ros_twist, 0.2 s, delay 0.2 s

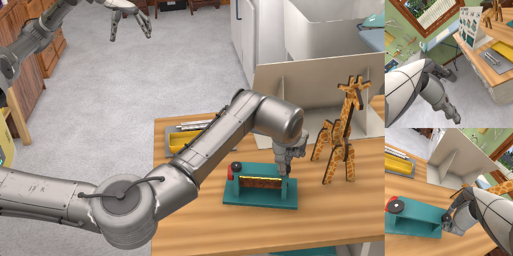R 817 -167 112, 0 1 -100, 64 77 0, 12, tips 15 30 134, 16 69 135, 7 48 68, -11 46 60. L 490 464 266, 0 0 -100, -100 0 0, 104, tips 9 10 133, 25 -112 135, 6 -113 135, -11 -113 131. Camera 510 -903 758, 10 83 -55, 98 -17 -8

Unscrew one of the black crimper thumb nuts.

right_twist: {linear: {x: 0.000, y: 0.001, z: 0.000}, angular: {x: 0.00, y: 0.00, z: 0.00}}
right_gripper: {position: 0.016}
right_thumb: {thumb_x: -0.001, thumb_y: -0.013, thumb_z: 0.001}
right_index: {index_x: 0.000, index_y: 0.014, index_z: 0.001}
right_middle: {middle_x: 0.000, middle_y: 0.000, middle_z: 0.000}
right_ring: {ring_x: 0.000, ring_y: 0.000, ring_z: 0.000}
left_twist: {linear: {x: 0.000, y: 0.000, z: 0.000}, angular: {x: 0.00, y: 0.00, z: 0.00}}
left_gripper: {position: 0.104}
left_thumb: {thumb_x: 0.000, thumb_y: 0.000, thumb_z: 0.000}
left_index: {index_x: 0.000, index_y: 0.000, index_z: 0.000}
left_middle: {middle_x: 0.000, middle_y: 0.000, middle_z: 0.000}
left_ring: {ring_x: 0.000, ring_y: 0.000, ring_z: 0.000}
